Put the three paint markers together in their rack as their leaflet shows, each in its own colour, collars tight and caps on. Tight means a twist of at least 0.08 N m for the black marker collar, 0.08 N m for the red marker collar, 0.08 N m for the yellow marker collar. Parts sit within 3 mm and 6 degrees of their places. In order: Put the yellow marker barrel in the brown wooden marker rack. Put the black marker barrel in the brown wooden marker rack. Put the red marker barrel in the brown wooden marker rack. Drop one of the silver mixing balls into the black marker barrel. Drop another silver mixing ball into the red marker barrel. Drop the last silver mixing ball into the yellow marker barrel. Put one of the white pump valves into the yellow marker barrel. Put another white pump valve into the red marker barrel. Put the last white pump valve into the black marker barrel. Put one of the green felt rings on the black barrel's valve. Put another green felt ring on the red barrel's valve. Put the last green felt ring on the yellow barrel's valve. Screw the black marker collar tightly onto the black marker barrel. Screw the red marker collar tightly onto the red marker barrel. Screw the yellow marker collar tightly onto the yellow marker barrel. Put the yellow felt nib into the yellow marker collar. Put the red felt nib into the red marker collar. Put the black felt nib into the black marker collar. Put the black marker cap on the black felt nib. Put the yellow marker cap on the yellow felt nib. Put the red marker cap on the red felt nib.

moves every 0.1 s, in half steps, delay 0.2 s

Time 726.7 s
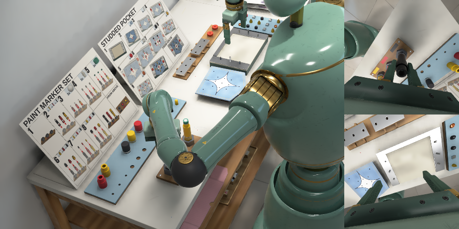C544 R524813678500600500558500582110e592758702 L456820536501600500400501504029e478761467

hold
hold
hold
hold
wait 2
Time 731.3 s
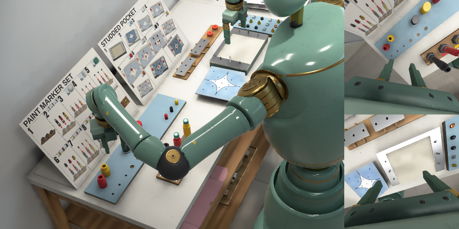C544 R524813678500600500558499582110e592758702 L415804529500600499594500534042e466767481

L459502491499414502500
L461504492499414502500
L464510494501412503500
L467520493501412503500
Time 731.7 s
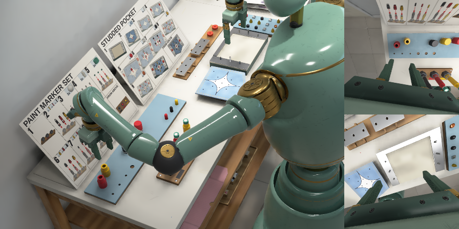C544 R524813678500600500558499582110e592758702 L406805527501600499553500585042e463767486

L474534492500412500500
L480546495500414500500
L489560499499422502500
L496568500499432502500
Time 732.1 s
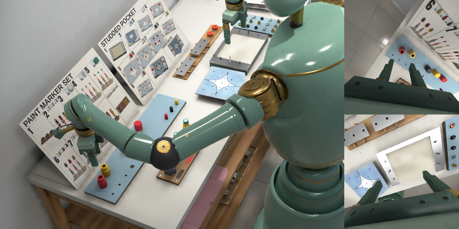C544 R524813678500600500558500582110e592758702 L399812525502600499488501599042e461768490

L500564500501446503500
L501550498502464501500
L501534498500482500500
L502522501500494500500
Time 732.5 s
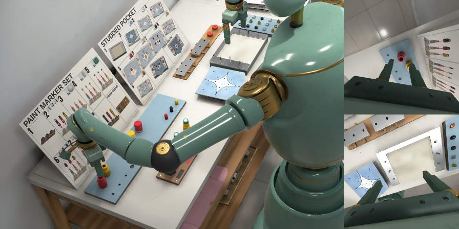C544 R524813678500600500558500582110e592758702 L399826525501600500448501586042e462772490

L502510501
hold
L501498498
hold
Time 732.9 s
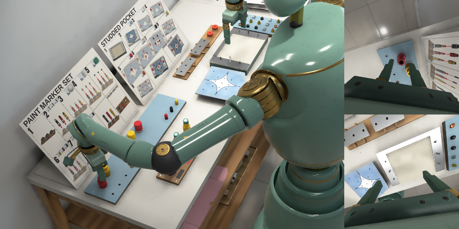C544 R524813678500600500558500582110e592758702 L399829525501600500446501584042e462773490

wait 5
L502506501
L502514501
L502524501
L500532500
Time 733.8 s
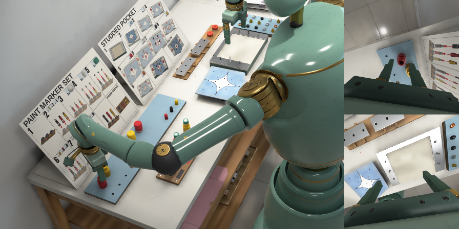C544 R524813678500600500558500582110e592758702 L399830525501600500446501584042e462774490

L500538500
L501538498
L501526498
L502516501
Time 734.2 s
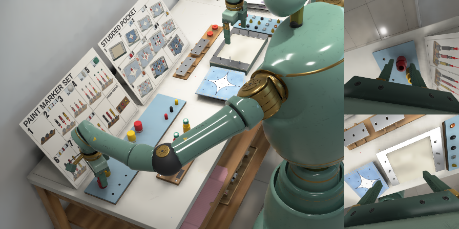C544 R524813678500600500558500582110e592758702 L399838525501600500446501584042e462777491

hold
hold
hold
L501500498500500500495
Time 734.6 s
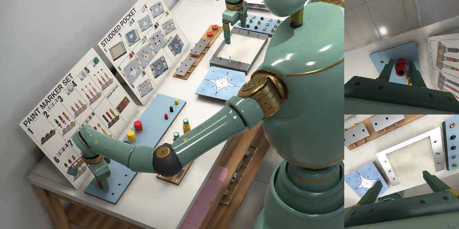C544 R524813678500600500558500582110e592758702 L399841525501600500446501584042e462778491

hold
L500498500500500500495
hold
L502498501501500503495
hold
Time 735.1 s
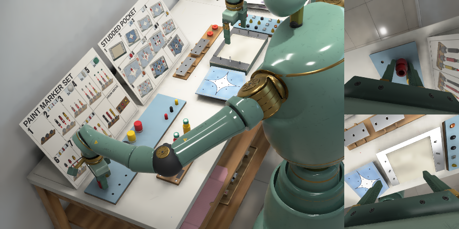C544 R524813678500600500558500582110e592758702 L399841525501600500446501584032e462778491

L501500498500500500495
hold
hold
hold
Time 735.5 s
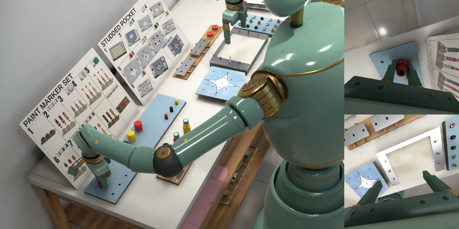C544 R524813678500600500558500582110e593758702 L399841525501600500446500584028e462778491

L502492501
L502482501
L501468498
L501456498
L500440500
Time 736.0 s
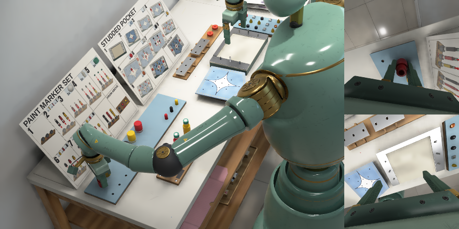C544 R524813678500600500558500582110e592758702 L399838526501600500446500584028e462776490

L500428500
L503420499
L505416498
L519416504
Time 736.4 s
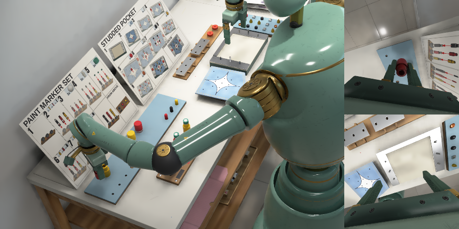C544 R524813678500600500558499582110e592758702 L399824526500600500446500584028e462771489

L534424513
L554444522
L571466529
L579484531
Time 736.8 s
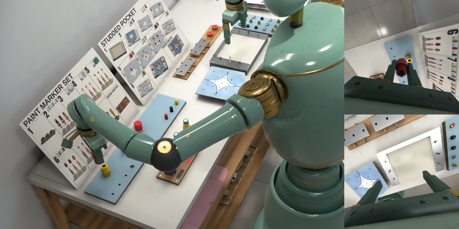C544 R524813678500600500558500582110e592758702 L404807527500600500446500584028e463765485

L583496531
L584500534
L583502536
L583502536
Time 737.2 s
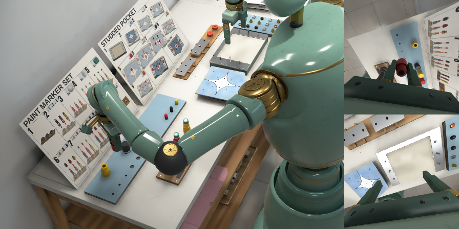C544 R524813678500600500558500582110e592758702 L421804534499600500446500584028e467763479

L584500534
L584500534
L585502537
L583502536
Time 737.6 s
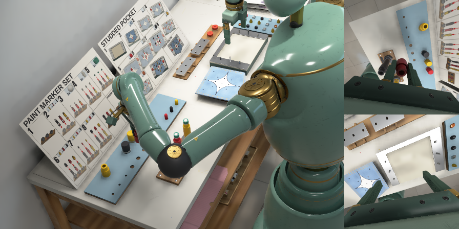C544 R524813678500600500558500582110e592758702 L440804541500600500446500584028e469762477

L578502533
L569510528
L556518523
L535526515
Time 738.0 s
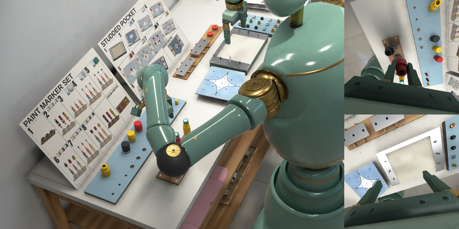C544 R524813678500600500558499582110e592758702 L457804549500600500446500584028e467762479

L515530506
L506524501
L503516499
hold
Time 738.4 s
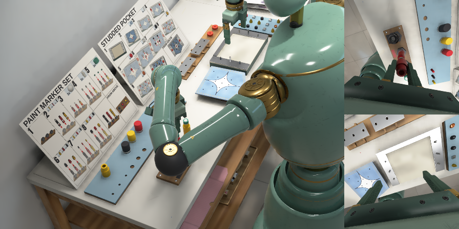C544 R524813678500600500558500582110e592758702 L463810551501600500446501584028e467764480

hold
hold
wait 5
L503502499
L504502500
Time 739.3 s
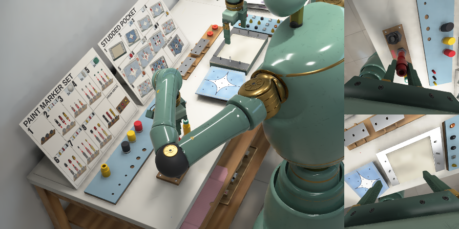C544 R524813678500600500558500582110e592758702 L463812551501600500446500584028e467764480

L504502500
L502502501
L502504501
L502506501
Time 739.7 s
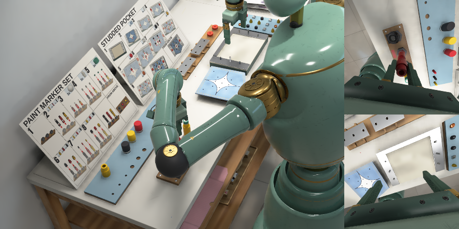C544 R524813678500600500558500582110e592758702 L464812551501600500446500584028e467765480

L500508500
L501508498
L501508498
L501508498
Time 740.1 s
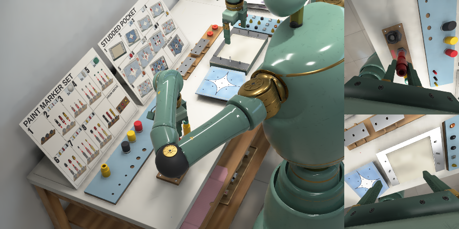C544 R524813678500600500558500582110e592758702 L464814552501600500446501584028e467765480

L500508500
L502510501
L502510501
L501508498
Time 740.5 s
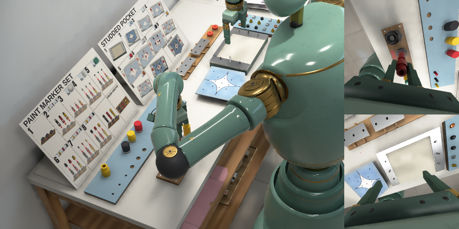C544 R524813678500600500558500582110e592758702 L464816552501600500446501584028e467766480

L501506498
L500504500
L500504500
hold
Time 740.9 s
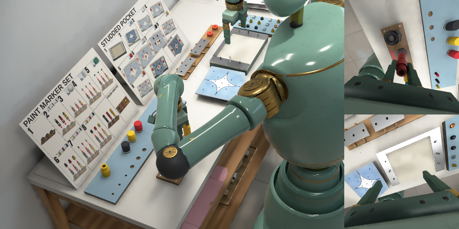C544 R524813678500600500558500582110e592758702 L464818552501600500446501584028e467766480

hold
hold
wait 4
L500504500500520500500
L500504500500546500500
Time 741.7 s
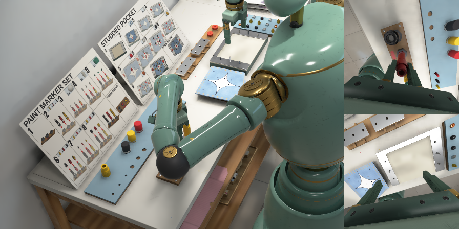C544 R524813678500600500558500582110e592758702 L464818552501600500446500584028e467766480

L500502500500572500500
L500502500500590500500
L500504500500598500500
L500504500500600500500
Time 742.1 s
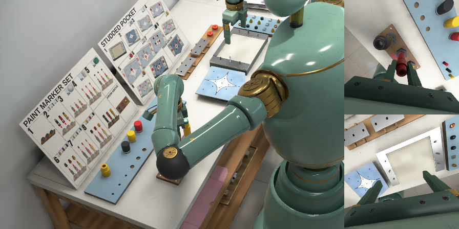C544 R524813678500600500558500582110e592758702 L464818552501600500494500600028e467767480

L500504500500600500500
L500504500500600500500
L500502500500602500500
L501502498500602500500
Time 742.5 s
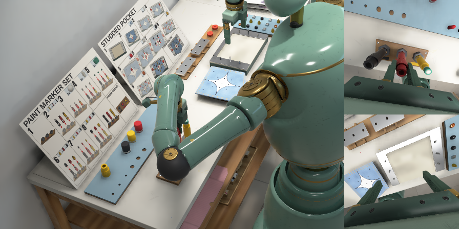C544 R524813678500600500558500582110e592758702 L464818552500600499564500577028e467769480

L501502498500600500500
L500502500500600500500
L500502500500600500500
L500502500499600502500
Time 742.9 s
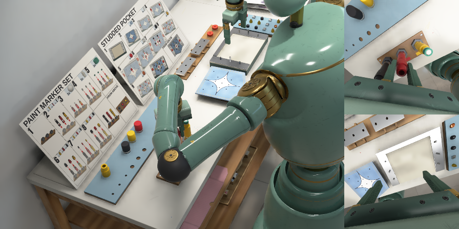C544 R524813678500600500558500582110e593758702 L464818552500600499599500511028e468770480

L500502500501602503500
L500502500502602501500
L501502498500600500500
L501502498500600500500
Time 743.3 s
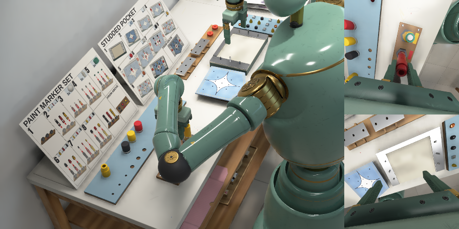C544 R524813678500600500558500582110e592758702 L464818552499600500580500439028e468771480

L500502500500600500500
L500504500500602500500
L500504500500600500500e503518502
L500504500500602500500e503520502
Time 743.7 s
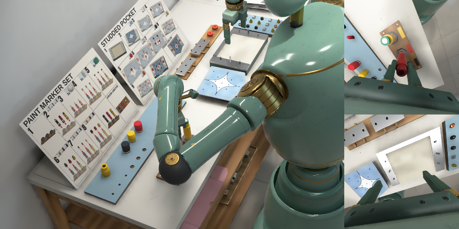C544 R524813678500600500558500582110e593758702 L464818552500600500516500401028e468773480

L501504498502600501500e502518501
L500504500502600501500e502518501
L500504500500600500500e502518504
L500502500500600500500
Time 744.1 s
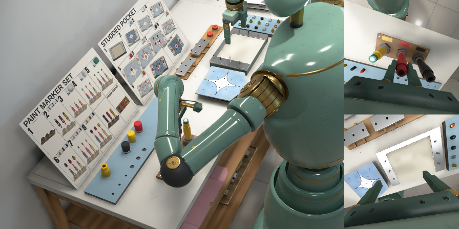C544 R524813678500600500558500582110e592758703 L464818551500600501443501418028e468777480

L501502498500600500500
L501502498500600500500
L500502500500602500500
L501502498500598500500e504528509
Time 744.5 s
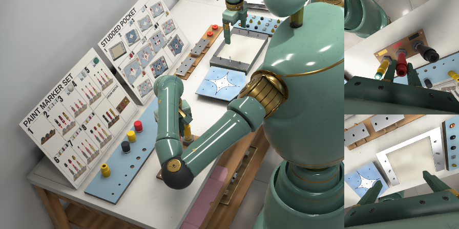C544 R524813678500600500558500582110e592758702 L464818551500600501402501480028e469780481

L501502498500578500500e505526507
L502502501500558500500e503518506
L500502500500532500500e502510505
Le501504503
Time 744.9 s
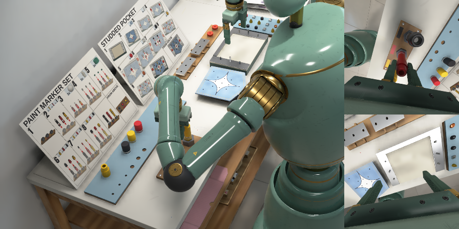C544 R524813678500600500558500582110e592758702 L464818551501600501408500539028e470785483

hold
hold
hold
hold
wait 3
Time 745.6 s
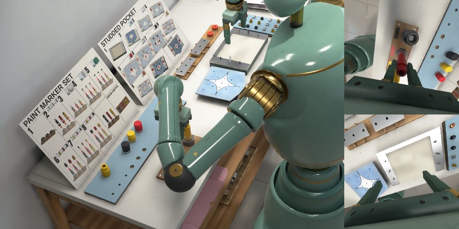C544 R524813678500600500558500582110e592758703 L464819551501600501410501543028e470785483

L503502499500500500514
L503502499500500500511
L500500500
L500498500
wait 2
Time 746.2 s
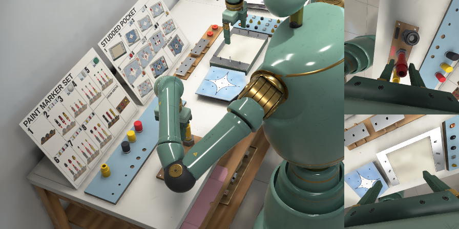C544 R524813678500600500558500582110e592758703 L464819551501600501410501543039e470785483

L500500500500478500500
L500500500500452500500
L500498500500424500500
L503498499500402500500
L501498498500394500500
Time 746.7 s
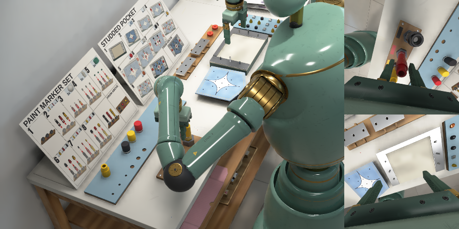C544 R524813678500600500558500582110e592758703 L464819551501600501402501519039e469782482

L500498500500396500500
L500500500500394500500e498488499
L500500500500392500500
L500498500500394500500
